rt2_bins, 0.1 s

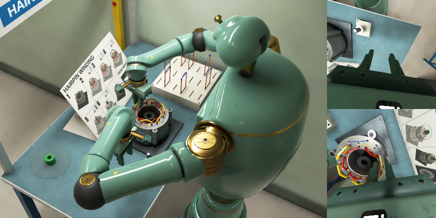R 462 -92 154, 0 -1 -100, 99 -17 0, 18. L 329 207 221, -1 0 -100, 0 100 0, 44. Base. Camera -148 823 1334, 31 -59 -74, -87 -49 2

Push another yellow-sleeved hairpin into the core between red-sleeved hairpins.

0 128 128 138 128 128 128 212 128 128 128 128 128 128 153 128 128 128
